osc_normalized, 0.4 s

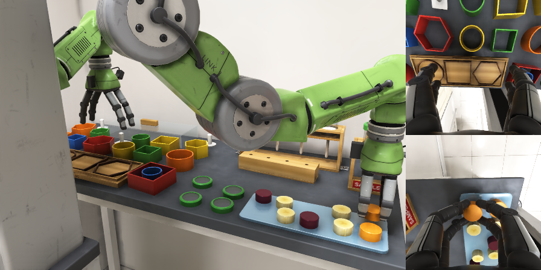R 358 -434 39, 0 0 -100, -100 0 0, 8, tips 19 -12 145, 18 12 145, -18 14 146, -18 -15 146. L 394 262 138, 0 0 -100, 0 -100 0, 126, tips 18 74 147, 18 -74 147, -18 -74 147, -18 74 147. Base. Camera -295 -391 387, 85 43 -31, 44 -90 -2

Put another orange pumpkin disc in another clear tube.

[0.136, 0.094, 0.349, 0.000, 0.000, 0.000, 1.00, 0.000, 0.000, 0.000, 0.000, 0.000, 0.000, 0.000, 0.000, 0.000, 0.000, 0.000, 0.000, 0.000, 0.000, 0.000, 0.000, 0.000, 0.000, -1.00, 0.000, 0.000, 0.000, 0.000, 0.000, 0.000, 0.000, 0.000, 0.000, 0.000, 0.000, 0.000, 0.000, 0.000, 0.000]
